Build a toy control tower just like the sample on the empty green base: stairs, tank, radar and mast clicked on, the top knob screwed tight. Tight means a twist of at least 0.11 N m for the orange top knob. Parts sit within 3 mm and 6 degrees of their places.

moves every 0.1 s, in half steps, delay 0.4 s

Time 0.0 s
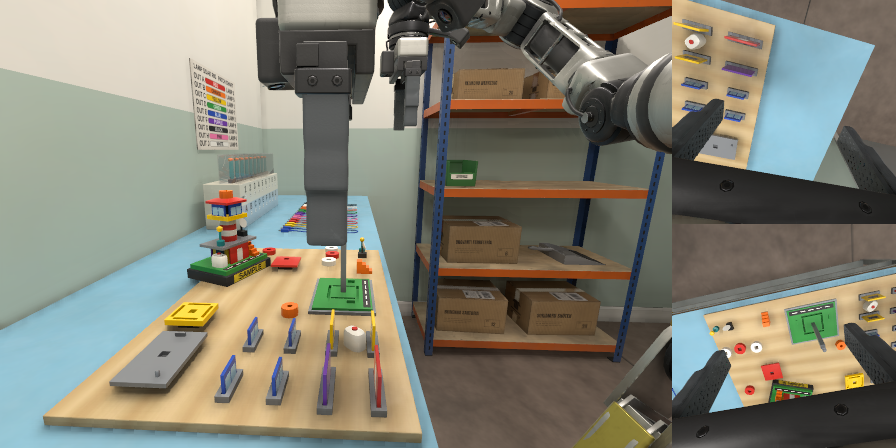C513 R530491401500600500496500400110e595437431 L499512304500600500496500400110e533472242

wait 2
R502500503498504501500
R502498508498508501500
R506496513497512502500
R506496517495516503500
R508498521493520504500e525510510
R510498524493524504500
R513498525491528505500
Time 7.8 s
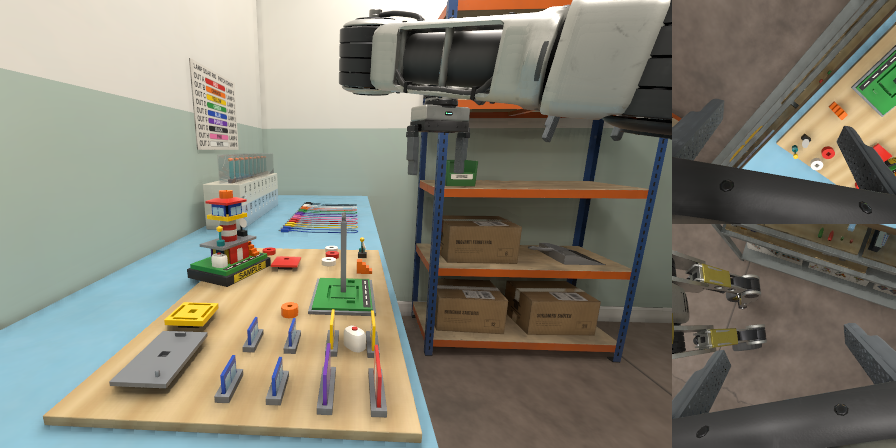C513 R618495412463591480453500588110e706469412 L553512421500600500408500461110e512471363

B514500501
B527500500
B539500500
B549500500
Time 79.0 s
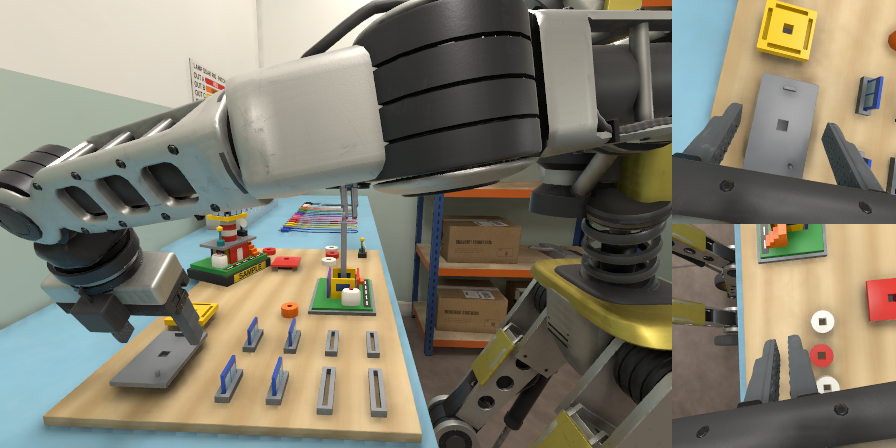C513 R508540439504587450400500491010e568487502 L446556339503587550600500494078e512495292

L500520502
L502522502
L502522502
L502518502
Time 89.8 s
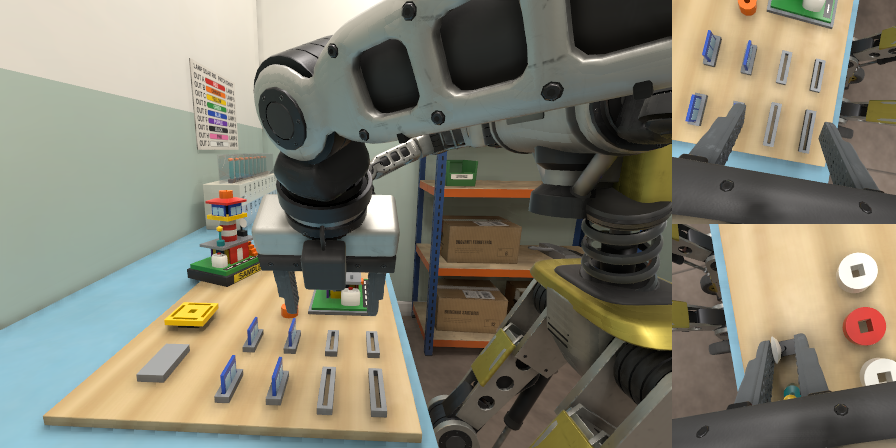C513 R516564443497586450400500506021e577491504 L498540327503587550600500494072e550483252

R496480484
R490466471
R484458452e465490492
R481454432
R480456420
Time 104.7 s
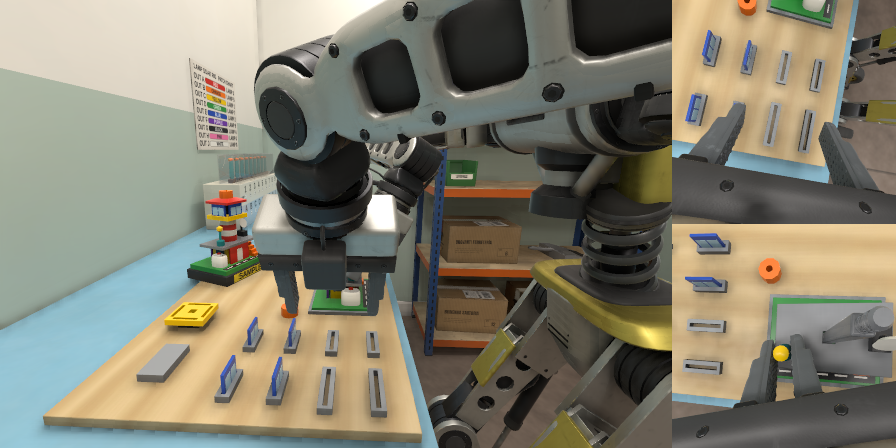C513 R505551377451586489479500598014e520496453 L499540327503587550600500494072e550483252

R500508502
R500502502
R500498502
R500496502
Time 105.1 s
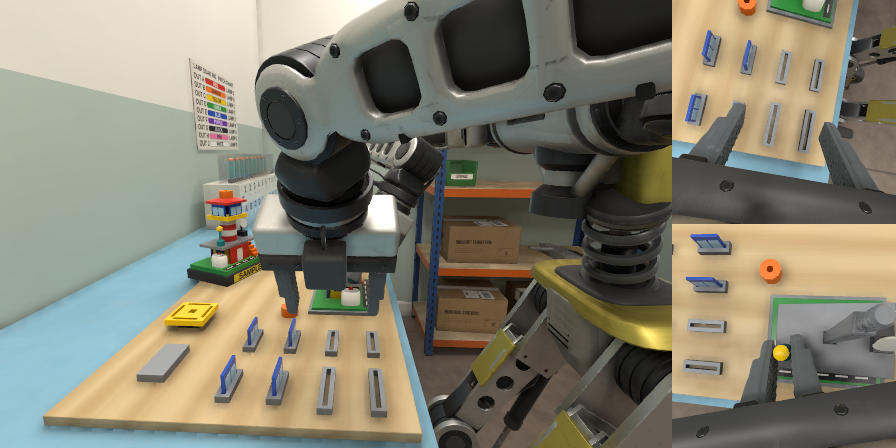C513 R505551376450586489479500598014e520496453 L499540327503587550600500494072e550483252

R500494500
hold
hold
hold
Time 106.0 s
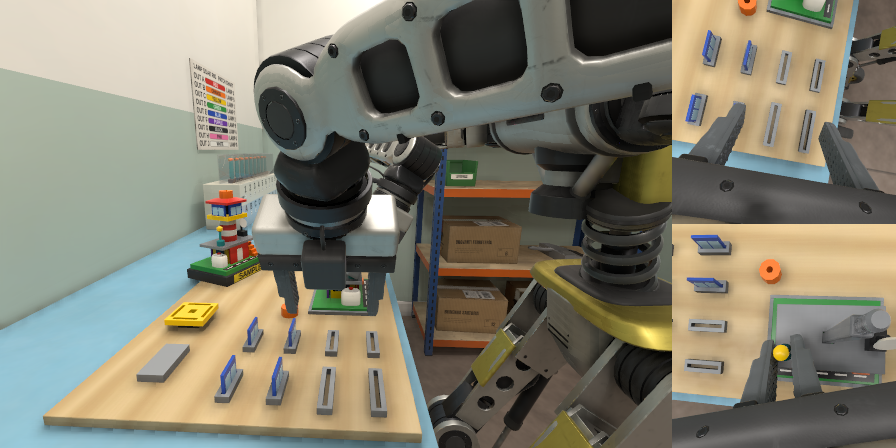C513 R505550377451587490479500598014e520496453 L498540327503587550600500494072e550483252

R502498498
hold
hold
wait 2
R500502502
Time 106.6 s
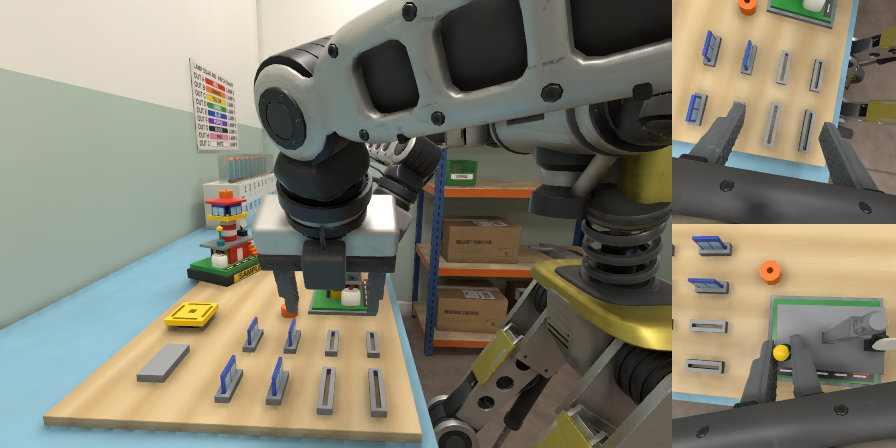C513 R505550376451587490479500598014e520495453 L498540327503587550600500494072e550483252

R500504502
R500506502
R500508502
R501508504
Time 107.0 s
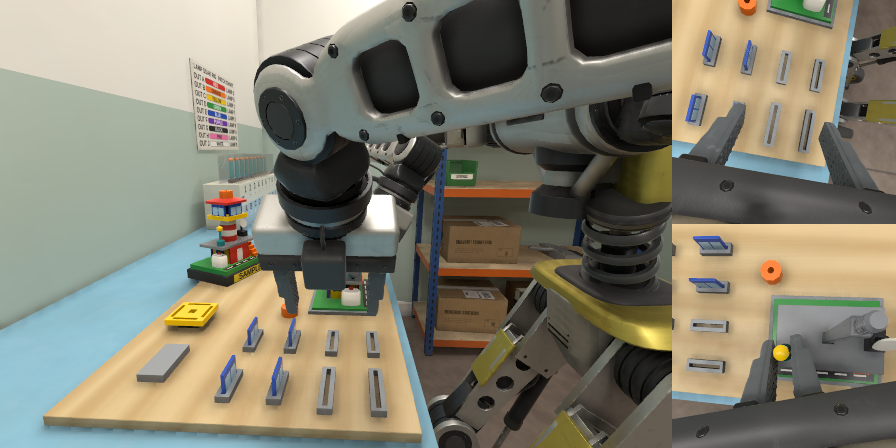C513 R505550376451587490479500598014e520495453 L498540327503587550600500494072e550483252

R500510502
R500512502
R498514502
R498516502
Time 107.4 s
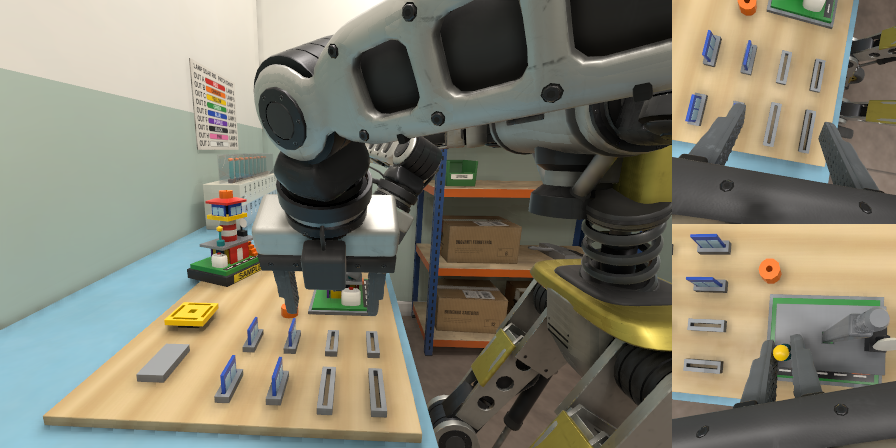C513 R505551377451587490479500598014e520496453 L498540327503587550600500494072e550483252

hold
R498514502
hold
hold
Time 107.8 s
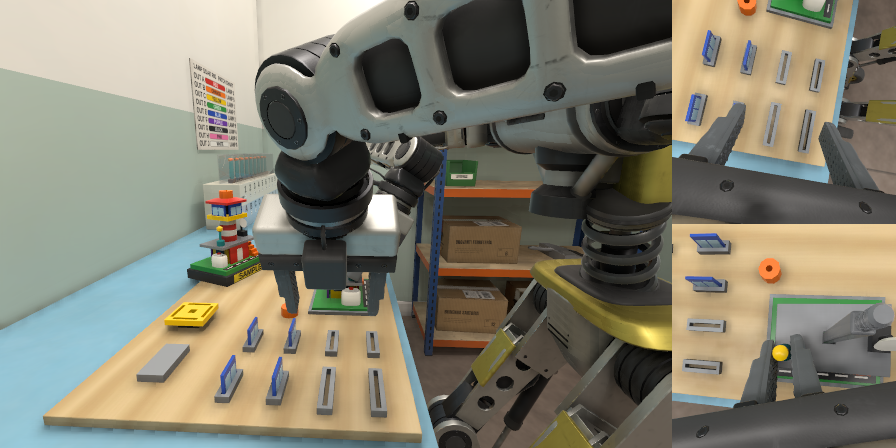C513 R505551377450586489479500598014e520496453 L499540327503587550600500494072e550483252

hold
R501512504
R501508504
R500506502
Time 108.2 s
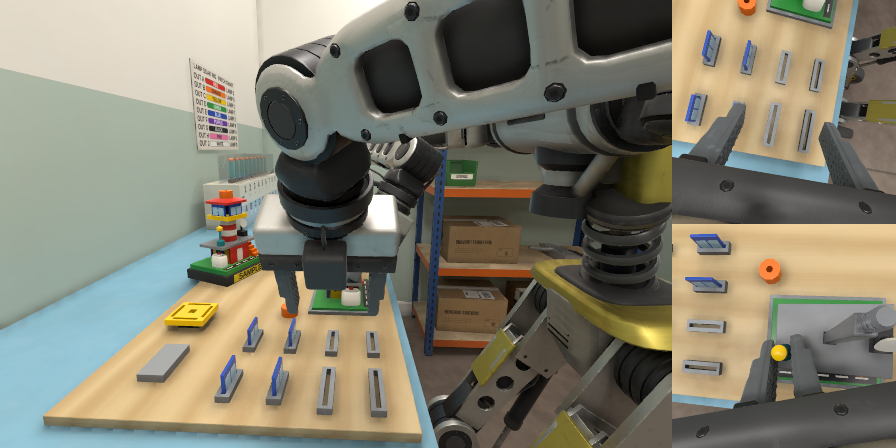C513 R505552377450586489479500598014e520497453 L499540327503587550600500494072e550483252

R499502504
R501498504
R500496502
R498496502e499490496
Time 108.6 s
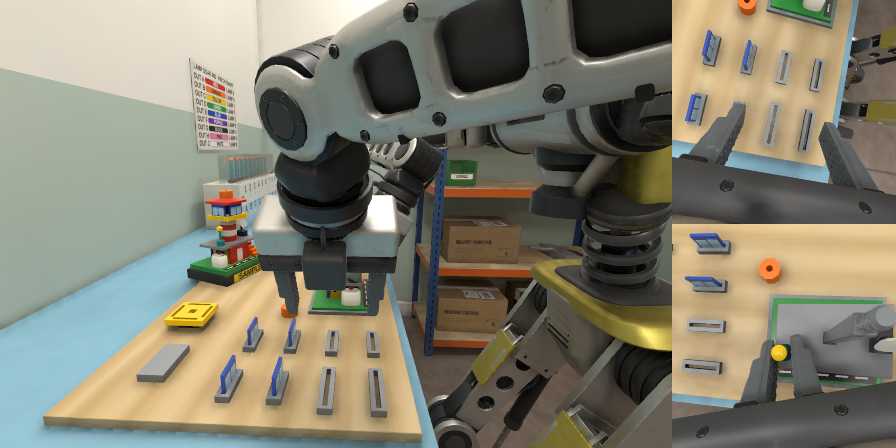C513 R505552377451586489479500598014e520497453 L499540327503587550600500494072e550483252

R498496500
hold
hold
hold
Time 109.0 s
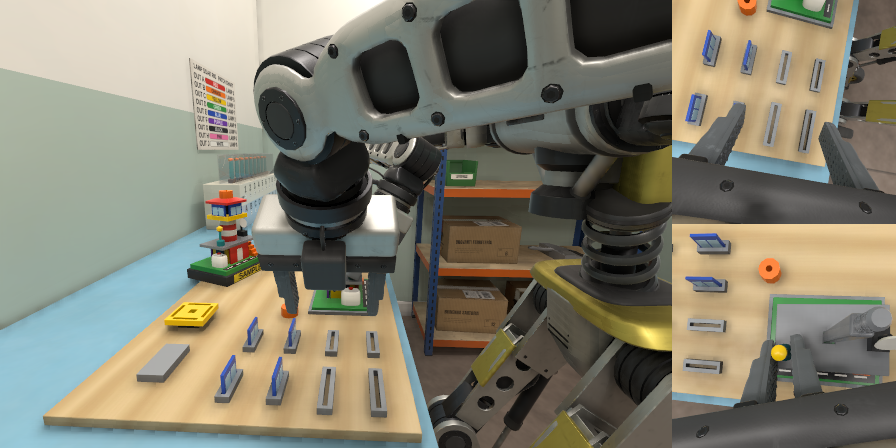C513 R505551377451587489479500598014e520496454 L498540327503587550600500494072e550483252

hold
R500498500
hold
R500498500
R500498500
R500496500502500500500
hold
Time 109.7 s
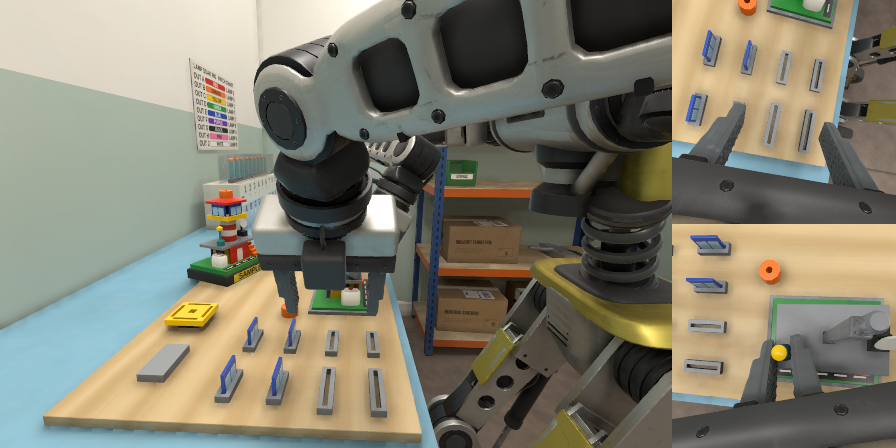C513 R505550377451587490479500598014e520495453 L498540327503587550600500494072e550482252

hold
hold
R500504500496500502500
R500508500494500503500
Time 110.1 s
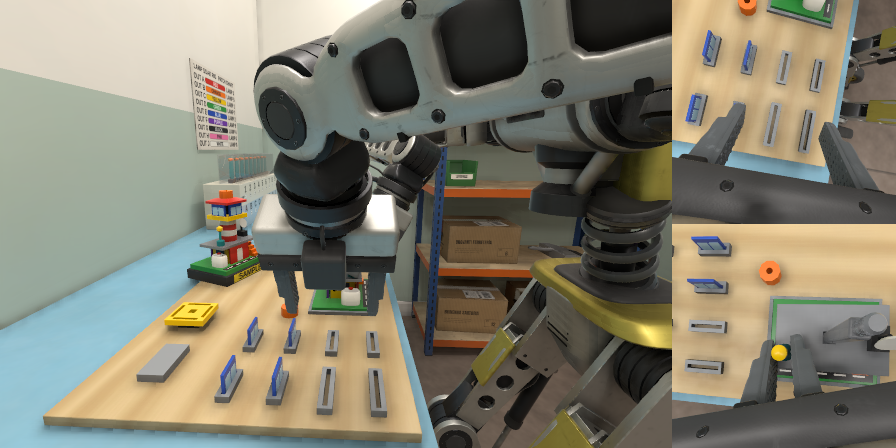C513 R505550377451587490479499598014e520495453 L498540327503587550600500494072e550482252

R500508502492502503500
R500506502492502503514
R500504502496500501510
R500502500
R500502500500500500500
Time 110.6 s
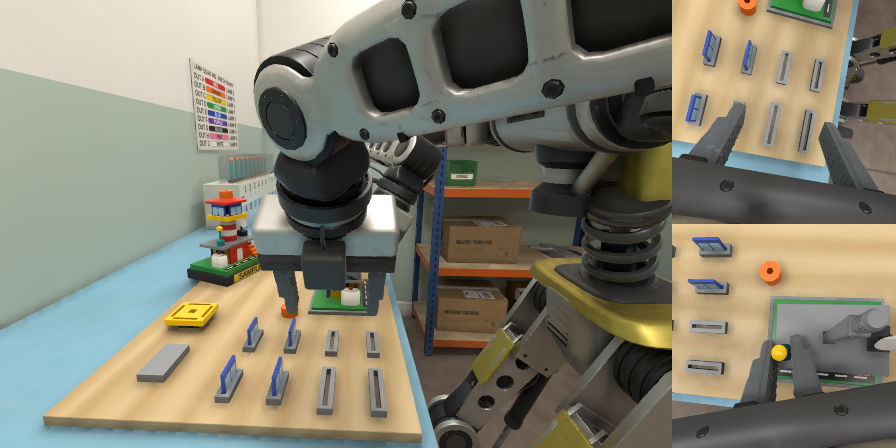C513 R505551377450586488479501598014e520495454 L498540327503587550600500494072e550482252

R500500500
R502494500
R506484499
R512468500
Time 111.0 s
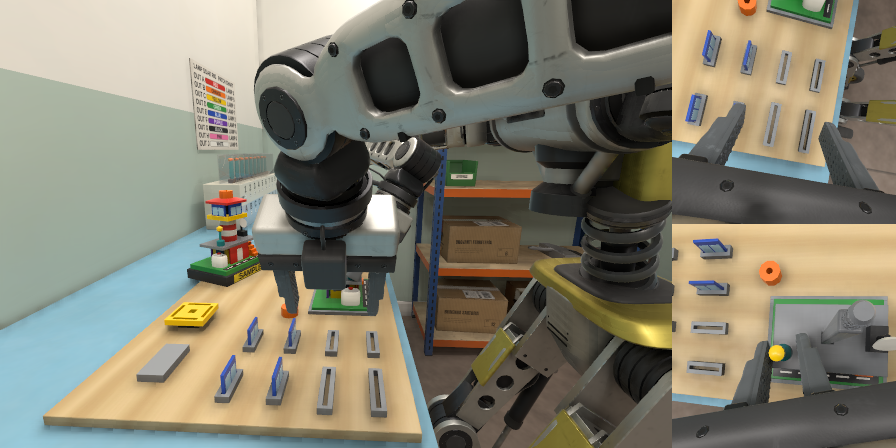C513 R505551377449585486480505598024e521497456 L498540327503587550600500494072e550482252

R517452504500498500500
R521438507500492500500
R524430513500484500500e507452521
R525420523502476500500
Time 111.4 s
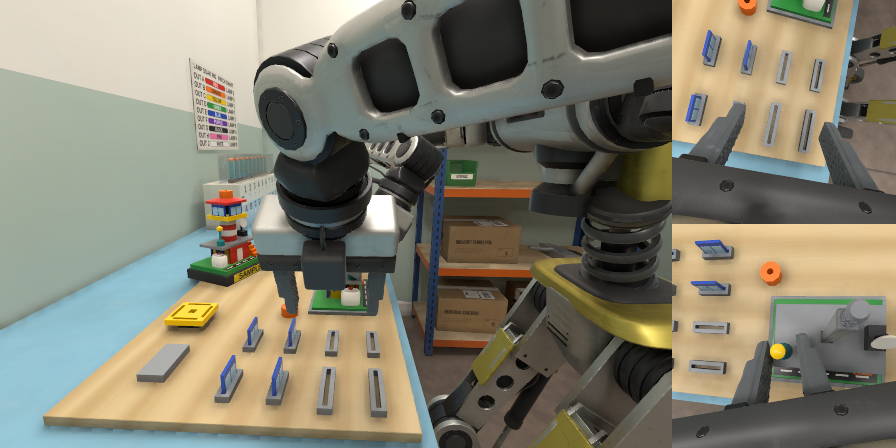C513 R505550377449585486480505598024e521496456 L498540327503587550600500494072e550482252

R524414533502470500500
R516420546502468500500
R506428560502466498500
R495442573502466498500
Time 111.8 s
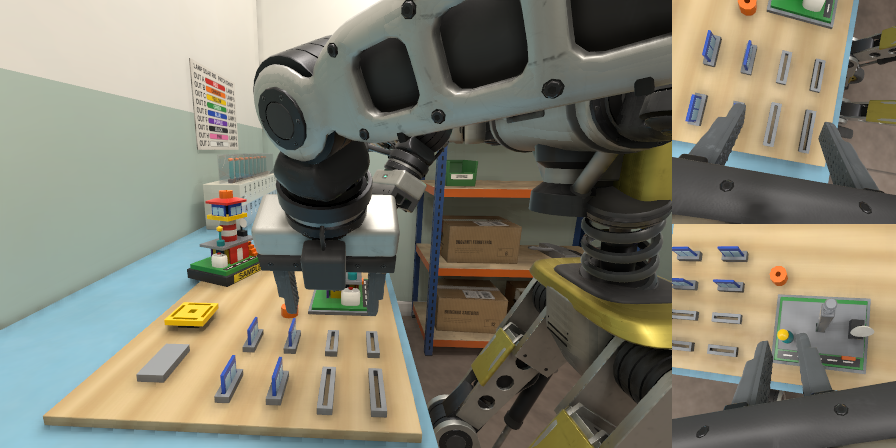C513 R510537379450585483474505596024e521488459 L498540327503587550600500494072e550482252

R489458584500466500524
R483478589500466500500
R477496590502464500500
R471512588502464500500
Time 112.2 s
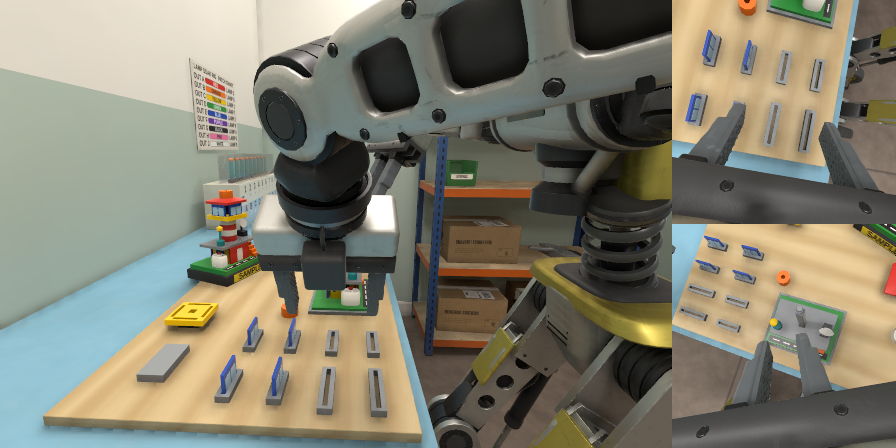C513 R514519389456585472452503587024e531479475 L498540327503587550600500494072e550482252

R469524589502466502500
R468538585502466502500
R470550580502464502500
R471564574502464502500
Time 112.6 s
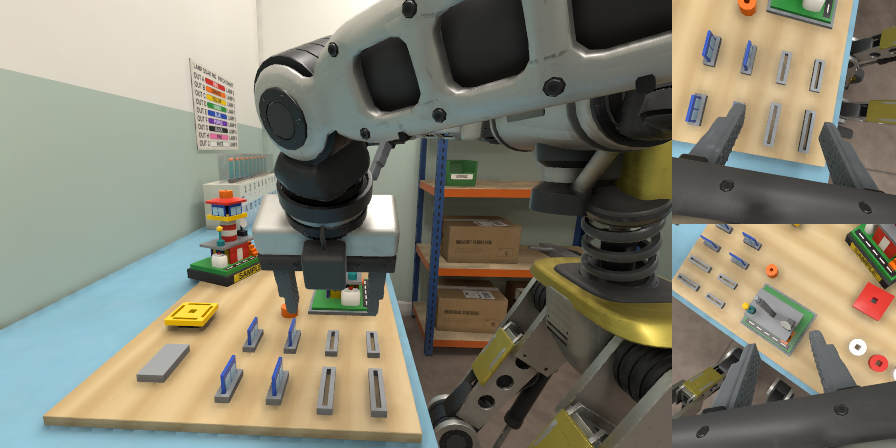C513 R510513408465586462430503572048e553482495 L498540327503587550600500494072e550482252

R476576568502466502500
R479584553502466502500
R481588539502466502500
R483594528502466502500
